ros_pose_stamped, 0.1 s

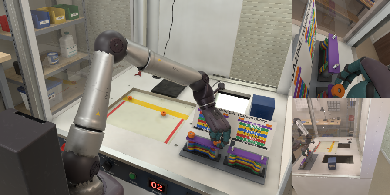R 455 -311 89, 1 0 -100, -46 -89 -1, 18, tips 15 30 124, 23 63 125, 5 62 124, -10 43 56, -22 42 51. Base. Camera -337 -417 693, 78 40 -49, 46 -89 1
pose: {position: {x: 0.4552, y: -0.3112, z: 0.0890}, orientation: {x: -0.971, y: 0.238, z: -0.005, w: 0.003}}
gripper: {position: 0.0181}
thumb: {thumb_x: 0.0150, thumb_y: 0.0297, thumb_z: 0.1240}
index: {index_x: 0.0235, index_y: 0.0630, index_z: 0.1251}
middle: {middle_x: 0.0055, middle_y: 0.0624, middle_z: 0.1240}
ring: {ring_x: -0.0097, ring_y: 0.0433, ring_z: 0.0559}
little: {little_x: -0.0216, little_y: 0.0417, little_z: 0.0511}
base: {forward: 0.0000, left: 0.0000, turn_left: 0.000}

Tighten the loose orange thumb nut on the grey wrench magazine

pose: {position: {x: 0.4555, y: -0.3101, z: 0.0890}, orientation: {x: -0.855, y: 0.519, z: 0.001, w: 0.001}}
gripper: {position: 0.0031}
thumb: {thumb_x: 0.0189, thumb_y: 0.0459, thumb_z: 0.1191}
index: {index_x: 0.0221, index_y: 0.0535, index_z: 0.1221}
middle: {middle_x: 0.0057, middle_y: 0.0574, middle_z: 0.1220}
ring: {ring_x: -0.0102, ring_y: 0.0429, ring_z: 0.0560}
little: {little_x: -0.0211, little_y: 0.0416, little_z: 0.0509}
